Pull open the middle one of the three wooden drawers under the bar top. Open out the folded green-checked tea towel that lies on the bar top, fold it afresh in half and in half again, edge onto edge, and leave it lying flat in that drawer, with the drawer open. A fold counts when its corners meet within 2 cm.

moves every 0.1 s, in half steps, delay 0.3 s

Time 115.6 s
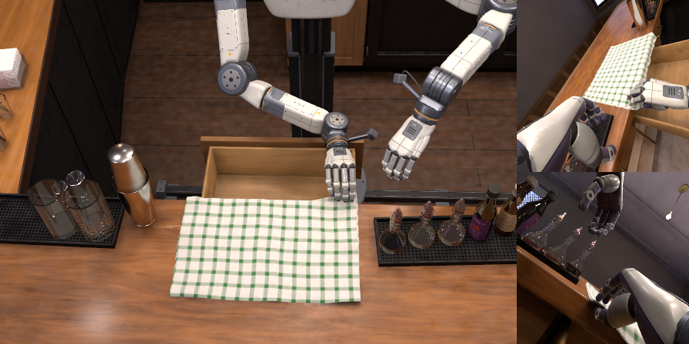C552 R529848499503556417502417444007t515535624i521555626m505559625r487551621l472557609e456829594 L558816500500600500571500571048t515485624i521422625m504422625r488422622l472419609e626768581

Rt499508499i500496499m500495500
R499500504t499506499m500495500
R500496508t500503499m500495500
R499492514m500494500
R496486520t500510497i499492497m501497498
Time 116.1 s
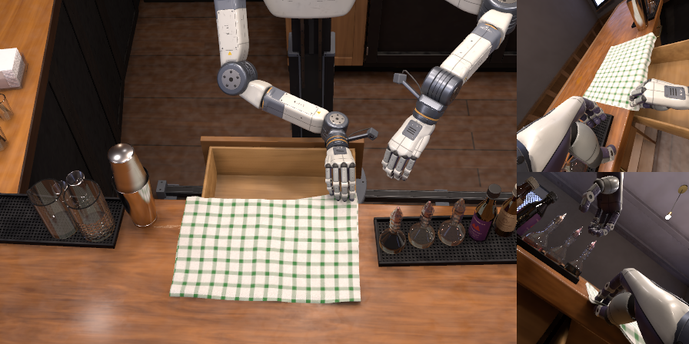C552 R529848500503556417502417445003t515536625i522554627m504554626r487548622l472550609e455829595 L558816500500600500571500571048t515485624i521422625m504422625r488422622l472419609e626768581

R494484521t502522492i498487495m501496496
R496486520t503533486i498482492m501493495
R498492512t504534484i498480491
R499496504m500491495
hold
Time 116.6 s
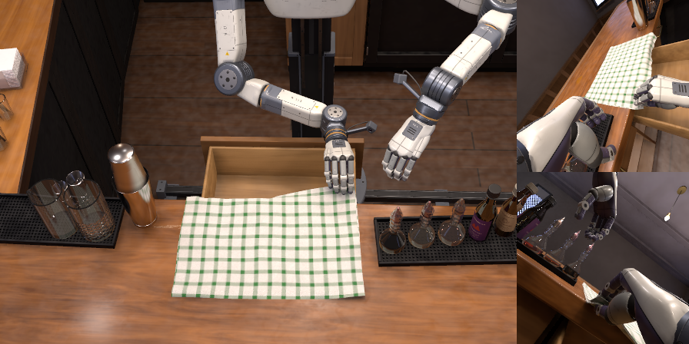C552 R528845505503556417502417444000t515539625i520553626m504552625r487547622l472549609e452831597 L558816500500600500571500571048t515485624i521422625m504422625r488422622l472419609e626768581

Rt504533484m501490495
hold
hold
hold
hold
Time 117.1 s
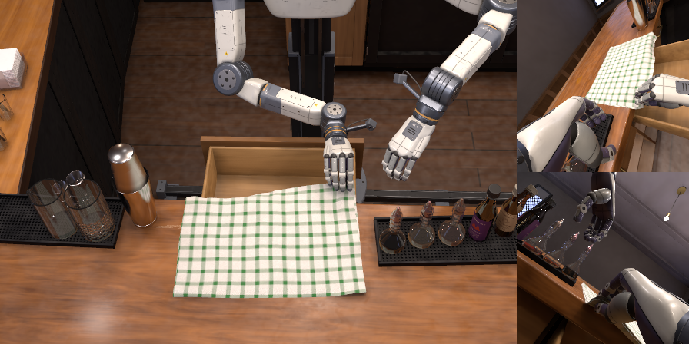C552 R528845505503556417502417444000t516540625i521554627m503553626r487547622l472549609e452831597 L558816500500600500571500571048t515485624i521422625m504422625r488422622l472419609e626768581

Ri498477490
hold
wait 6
R489496516506498501500
R475490534512494500500
R466486548514490501500e434504516
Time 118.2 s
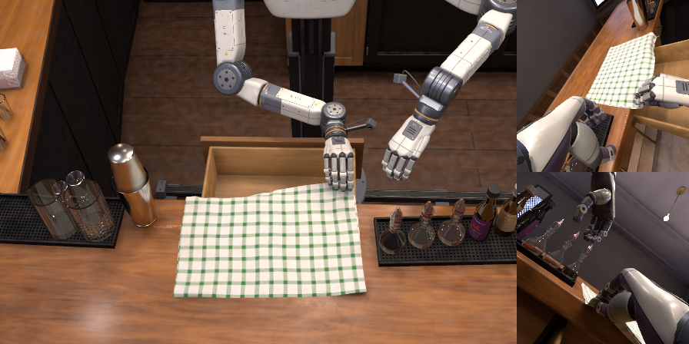C552 R528844505503556417502417444000t516540625i521555627m504552626r487547622l472549609e452831597 L558816500500600500571500571048t515485624i521422625m504422625r488422622l472419609e626768581

R461486554516488501500e428500517 L496500501
R461486556516488501500m501490495e431498519 L486504497
R461486556516488501500e433496520 L477510492500502500500
R463486556516488503500e435492518 L470516488500504500500
R463488556516488503500e437490518 L462520487
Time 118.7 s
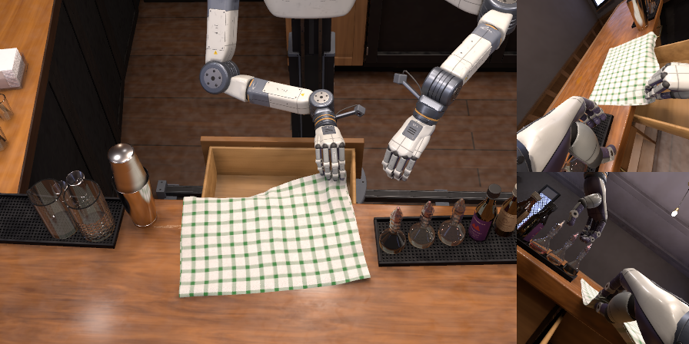C552 R521842516508565424507424436000t516541625i521555627m504552626r487547622l472549609e436832602 L557816500500600500571500571048t515485624i521422625m504422625r488422622l472419609e626768580

R460488558516490503500e439488519 L458520488500504500500
R460490558516490503500e439484519 L456518487
R463490554514488503500 L456518487500504500500
R468492551511488504500 L460518486
R472494541509492504500 L465518489500502500500
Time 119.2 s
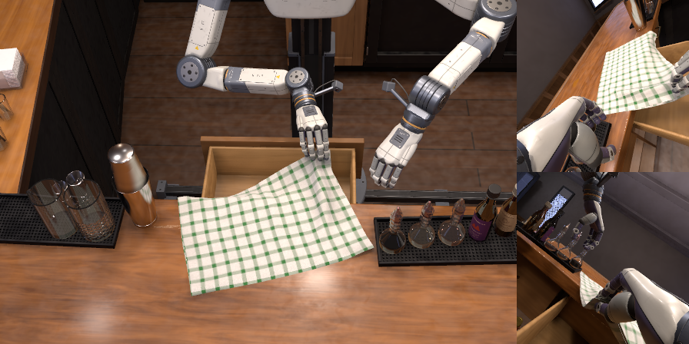C552 R512839531514575435515434427000t517540625i521555627m505552626r487547622l472549609e420829607 L548820497500600500573500568048t515485624i521422625m504422625r488422622l472419609e619770575

R479496535510494502500 L471514490500502500500
R488498520506496501500 L483508495
hold
hold
hold
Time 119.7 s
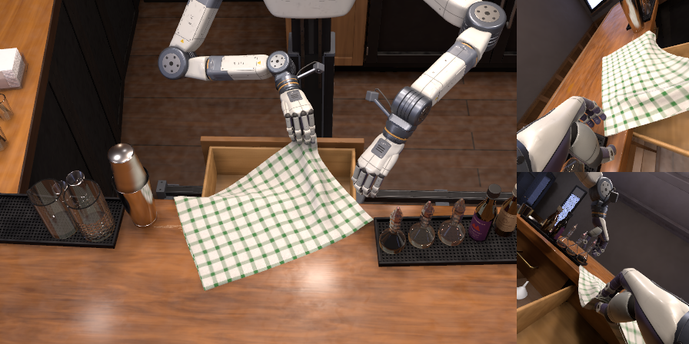C552 R505837542517580443523440423000t517540625i521555627m505552626r487547622l472549609e411826611 L539824494500600500574500567048t515485624i521422625m504422625r488422622l472419609e613772570

hold
hold
hold
L498500500
hold
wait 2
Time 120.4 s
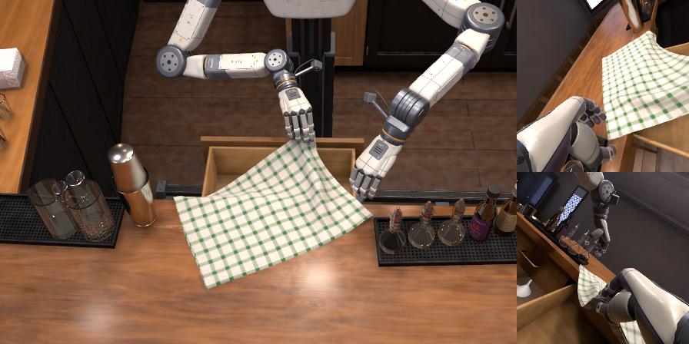C552 R504837543517581444523441423000t517540625i521555627m505552626r487547622l472549609e410825611 L539824494500600500574500567048t515485624i521422625m504422625r488422622l472419609e612773570

L486518477500510500500t500497500i500502500r500502500l500502500
L475540452500520500500t500490500i500505500m500502500
L468558445500522500500t500495500i500502500m500501500l500502500
L473566450500518500500t501489499i500506500m500504500
L482570466498514500500t500504500i500499500m500501500
L492564480498508500500t500505501
